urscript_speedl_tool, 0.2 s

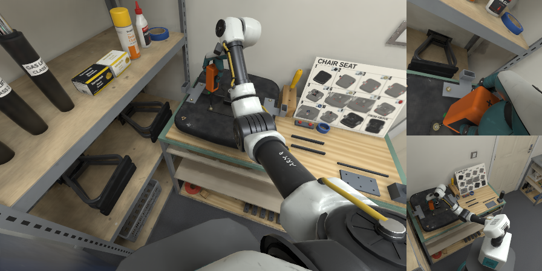R 42 405 641, -3 100 1, -70 -2 71, 36, tips 16 20 124, 23 71 125, 5 70 125, -11 43 56, -22 42 51. Base. Head -20 50. Camera 677, 0 78 63, 100 0 0

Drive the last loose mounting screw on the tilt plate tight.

speedl(in_tool([0.000, 0.000, 0.000, 0.00, 0.00, 0.00]), a=5)
rq_move(199)
set_thumb([0.000, 0.000, 0.000])
set_index([0.000, 0.000, 0.000])
set_middle([0.000, 0.000, 0.000])
set_ring([0.000, 0.000, 0.000])
set_little([0.000, 0.000, 0.000])
set_base([0.000, 0.000, 0.00])
set_head([0.00, 0.00])
